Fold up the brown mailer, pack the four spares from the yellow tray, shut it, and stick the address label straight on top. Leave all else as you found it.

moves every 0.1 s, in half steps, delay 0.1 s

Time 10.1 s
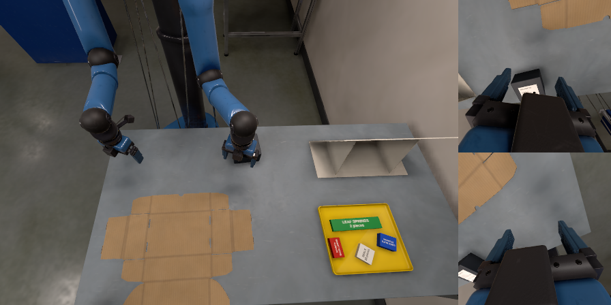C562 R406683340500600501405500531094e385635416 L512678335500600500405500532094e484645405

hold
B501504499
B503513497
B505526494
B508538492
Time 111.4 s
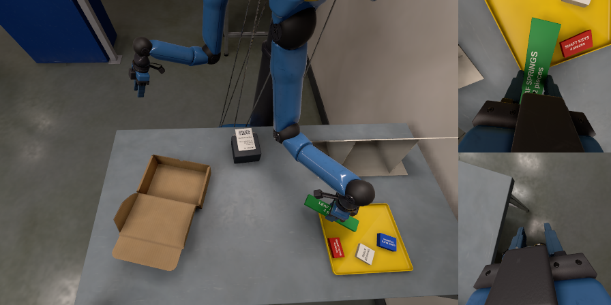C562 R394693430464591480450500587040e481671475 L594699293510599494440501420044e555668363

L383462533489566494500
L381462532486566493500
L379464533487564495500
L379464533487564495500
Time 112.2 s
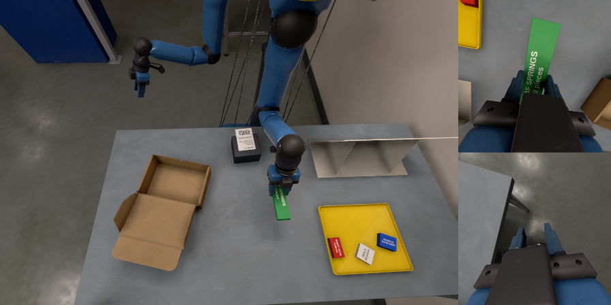C562 R394693430464591480450500587040e481671475 L545685307501595470400501499044e543672390

L373504531502566499500
L373516531504568500500
L375520530506568499500
L375520530505566498500
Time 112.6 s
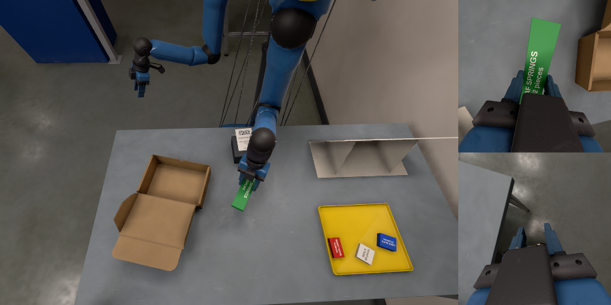C562 R394693430464591480450500587040e481671475 L517686314489596474412502548044e545671394

L376520532505566498500
L374518532503568497500
L373518531503568497500
L373520531502566495500
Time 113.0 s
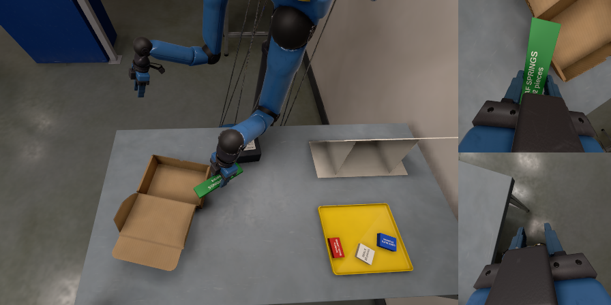C562 R394693430464591480450500587040e481671475 L487691321482597486453503588044e541672384

L376518532502566495500
L382516531502566495500
L394516528504558494500
L410514525502548495500
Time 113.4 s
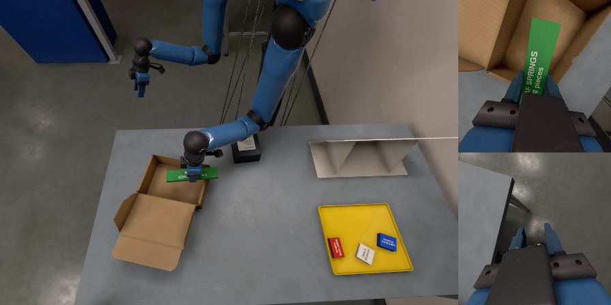C562 R394693430464591480450500587040e481671475 L462695328483599497499503600044e529670375

L432508520500536500500
L454504514499526503500
L475500509
L493498503500504500500
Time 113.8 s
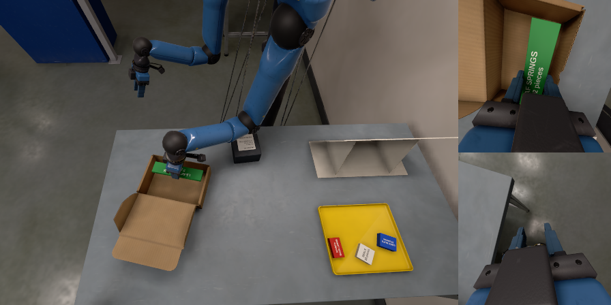C562 R394693430465591480450500587040e481671475 L451697331483599500518503598044e522668372

L500498500
hold
L500502500
L501518506503500497500
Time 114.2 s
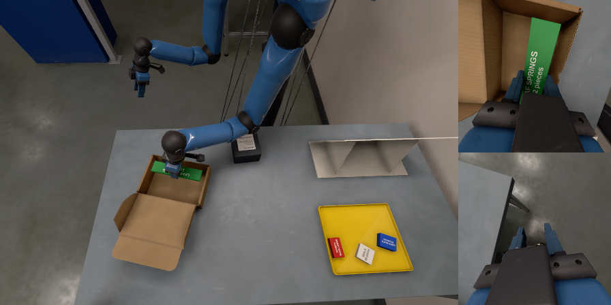C562 R394693430464591480450500587040e481671475 L451697331483599500519503598044e522668372

L502540510504498494500
L501560508
L499570503502500499500
L500562500
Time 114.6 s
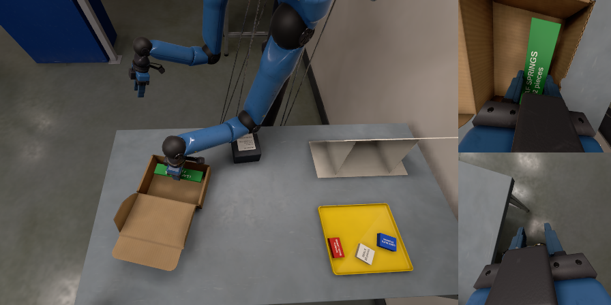C562 R394693430465591480450500587040e481671475 L451709332486599503519500598044e524669374

L502550499
L503540501
L501532502
L501518502
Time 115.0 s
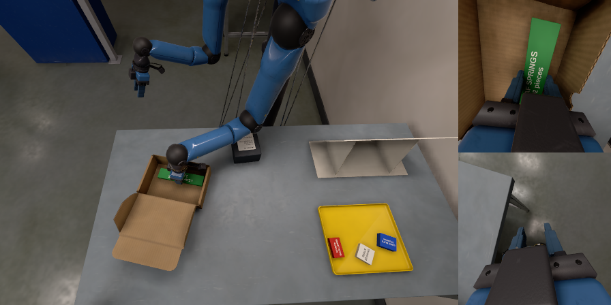C562 R394693430464591480450500587040e481671475 L451719332486599503519500598044e525669374

hold
hold
L500502500500500500515
L500502500500500500511
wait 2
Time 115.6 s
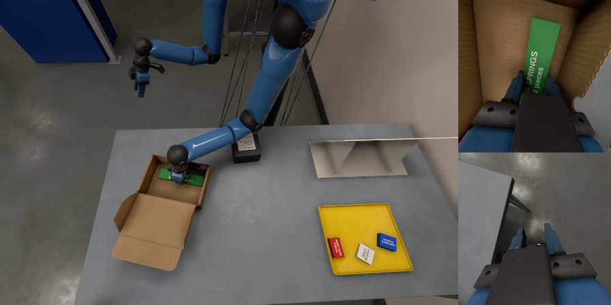C562 R394693430464591480450500587040e481671475 L451720333486599502519500598044e525669375

hold
hold
L502488499
L502472499
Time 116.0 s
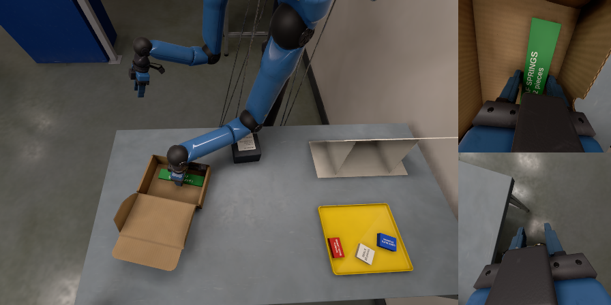C562 R394693430465591480450500587040e481671475 L451719332486599502519500598055e525669375

L500454500
L498438501
L498428501
L498422501
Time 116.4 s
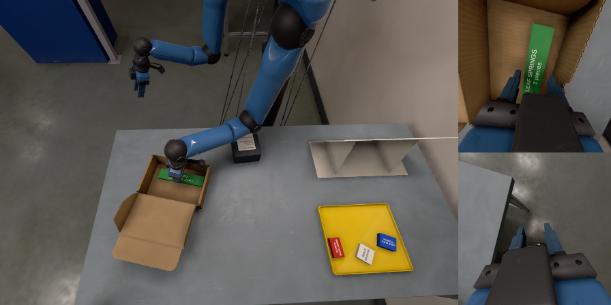C562 R394693430464591480450500587040e481671475 L451708332486599502519501598055e524669374

L519438494500492500504
L553470476498478501500
L584490462496464502500
L604494453495454502500
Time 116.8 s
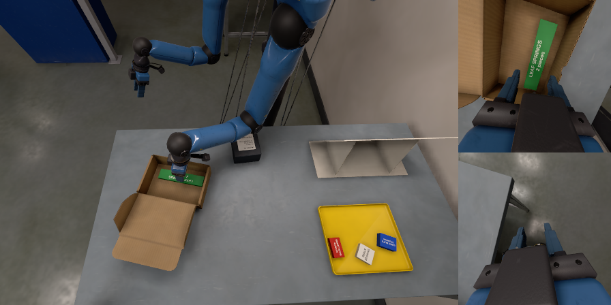C562 R394693430465591480450500587040e481671475 L461698328485599498503502600059e528670374

L615494448492450501500
L619492447492448501500
L619492447492446501500
L619494447494446501505
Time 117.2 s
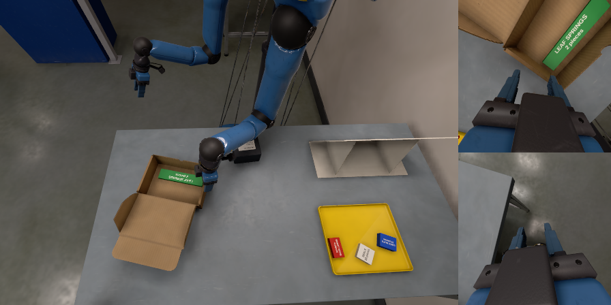C562 R394693430464591480450500587040e481671475 L487696316485598487464507593059e539671381

L619494447494448501504
L619494447492448501500
L621492448492446501506
L621492448492446501500
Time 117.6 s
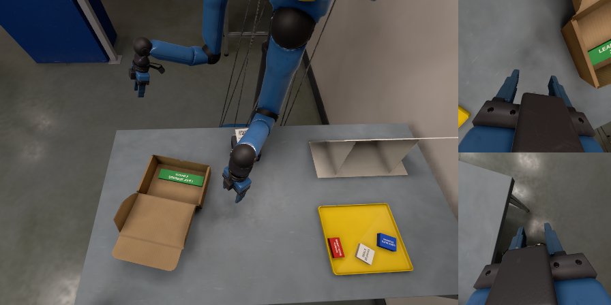C562 R394693430465591480450500587040e481671475 L513694305490597478430510571063e543672386

L619492447491446500503
L620494444493446499500
L620500446494448501505
L622504445492448501500
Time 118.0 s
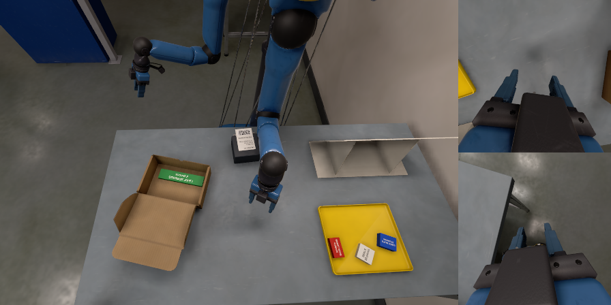C562 R394693430465591480450500587040e481671475 L540693293500596471408511537068e543672382

L623508447492446501500
L624514449492446501500
L622516450494448501504
L620516450493448499500
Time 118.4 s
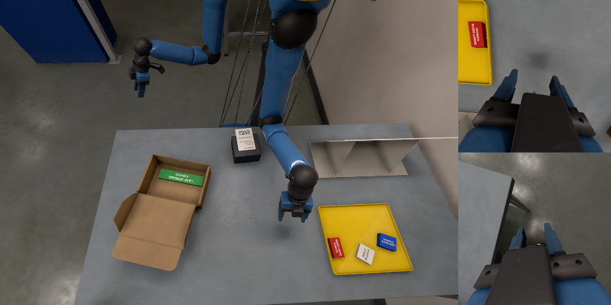C562 R394693430465591480450500587040e481671475 L566696282510594468401510497072e546671373

L620518450491446500500
L622518450492446501500
L622516450492448501503
L623516451492448501500
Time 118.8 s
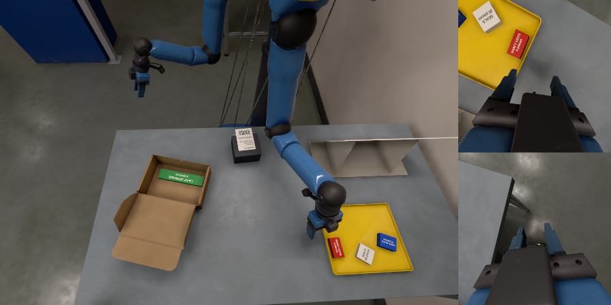C562 R394693430465591480450500587040e481671475 L590699272520593469408507462075e551669364

L621518452494448501500
L619516453494448501500
L610514457492452501503
L595512462494458501500
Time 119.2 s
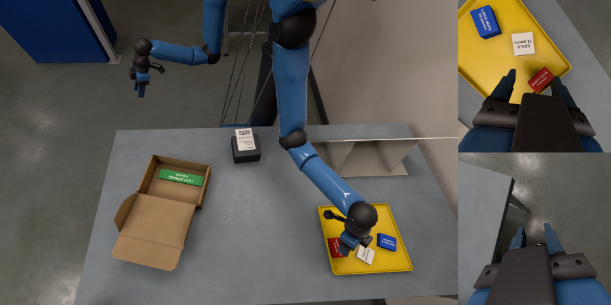C562 R394693430465591480450500587040e481671475 L619704261531592475432503427078e564660346

L576508468496466500500
L554504478496476500500
L532502488497486499500
L513500494
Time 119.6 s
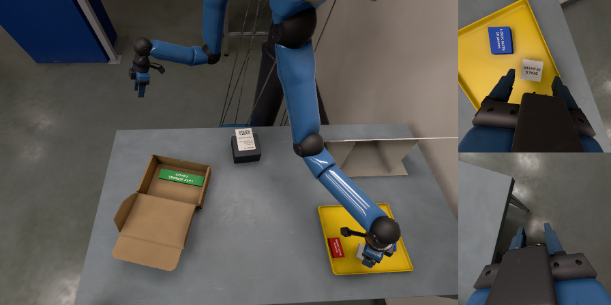C562 R394693430464591480450500587040e481671475 L631705256535591479448501415078e571653338

hold
hold
L504518500
L509536500498498501500
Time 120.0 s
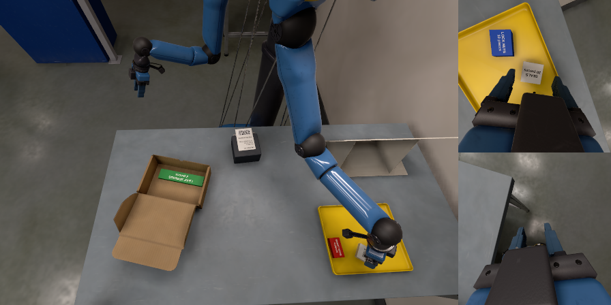C562 R394693430465591480450500587040e481671475 L632707256535591479448501415078e571652337

L509546500
L507548501500500500500
L504542500
L500530500
